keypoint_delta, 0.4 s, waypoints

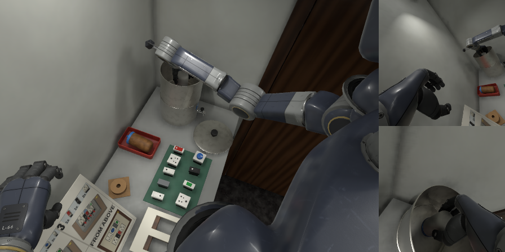R 27 690 744, 1 100 0, 54 0 84, 43, tips 16 17 124, 21 74 126, 4 77 125, -12 70 121, -28 71 109. L -209 454 158, -9 86 50, 15 51 -85, 43, tips 15 -18 124, 21 -76 125, 4 -76 125, -13 -77 122, -27 -79 110. Base. Camera 1638, 7 81 58, 100 -9 0

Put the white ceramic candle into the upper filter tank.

R500501499496499492505500506t499495500i500505500m500505500r500505500l500505500 L500500500t500500500i500500500m500500500r500500500l500500500 B500500500
